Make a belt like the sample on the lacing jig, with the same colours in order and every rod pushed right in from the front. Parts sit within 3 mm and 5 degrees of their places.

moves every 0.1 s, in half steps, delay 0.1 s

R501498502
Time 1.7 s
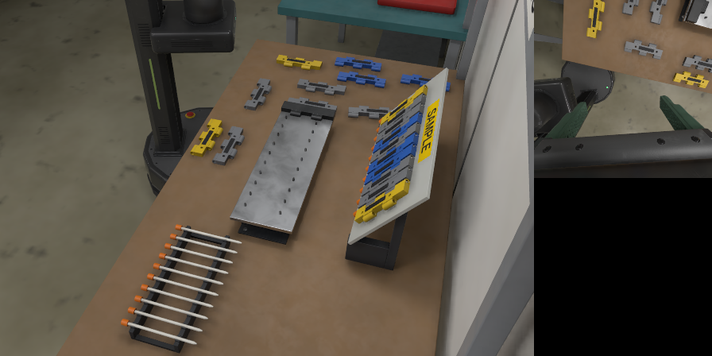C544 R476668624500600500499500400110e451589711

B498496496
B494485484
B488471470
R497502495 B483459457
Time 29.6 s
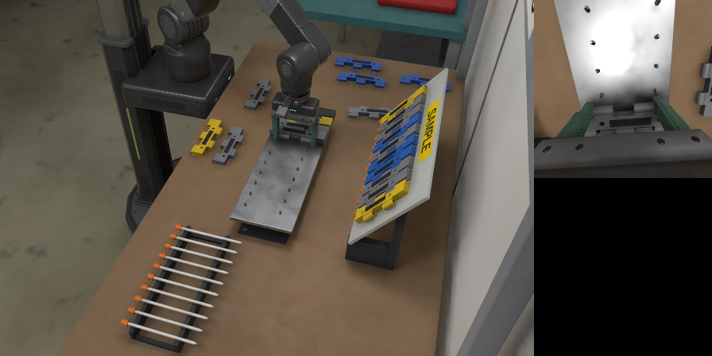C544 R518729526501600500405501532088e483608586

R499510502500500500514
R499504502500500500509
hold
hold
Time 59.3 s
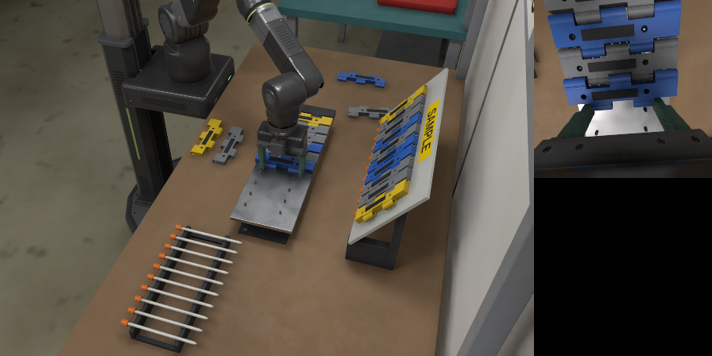C544 R509730499500600501595500467088e481618570

R499504502500500500509
hold
hold
hold
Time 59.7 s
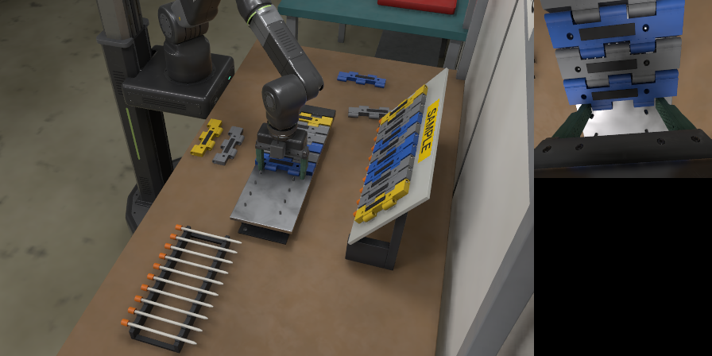C544 R509731499500600501595500467097e481618569

hold
R501476502
R501456504
R510450522
R522460544
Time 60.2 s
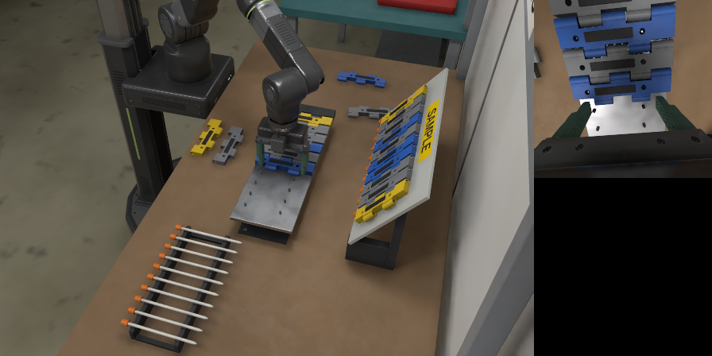C544 R510723502500600501595500467097e480615573

R540474574
R553490600
R559500613
R560504615
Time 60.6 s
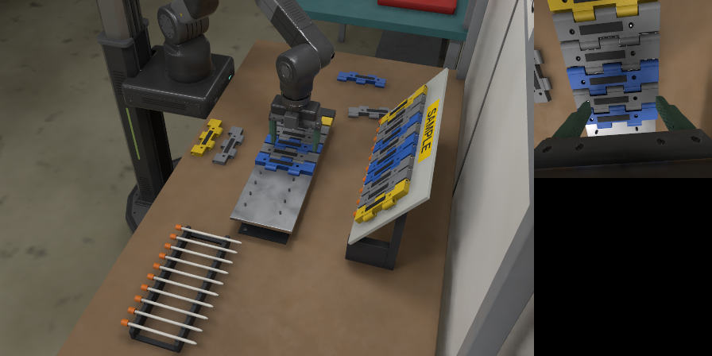C544 R522721523500600500595500467097e482609585

R561506612
R561506614
R561506614
R561506614
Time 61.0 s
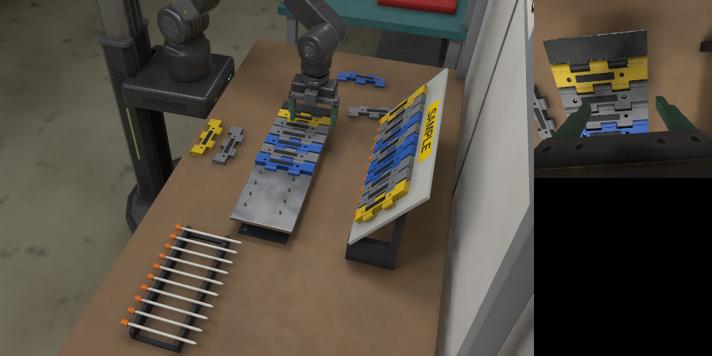C544 R535723546500600500595500467097e486605597

R561506614
R561506614
R561508612
R561508612
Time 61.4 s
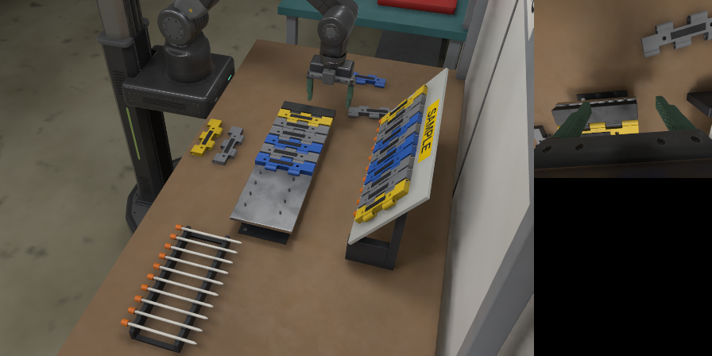C544 R549725570500600500595500467097e491604609

R559506613
R561506612
R561506612499498498500
R561508612
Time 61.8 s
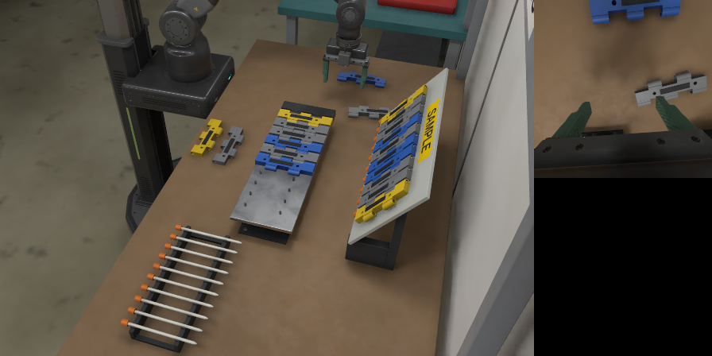C544 R560726592500600500595500468097e497606620

R561508612
R560510610502500499500
R557518605
R552528594
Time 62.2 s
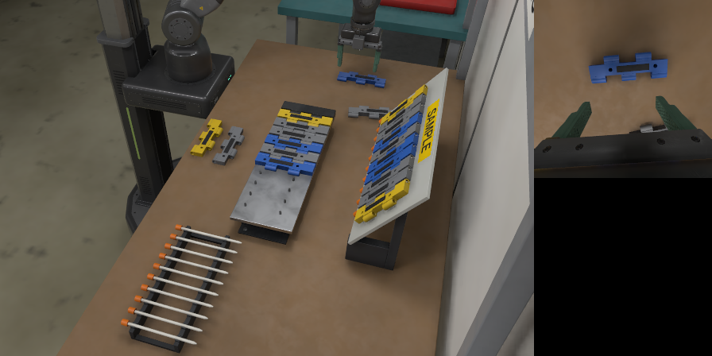C544 R573729615500600500595500468097e505610631

R536536565
R520536536
R506524513
hold
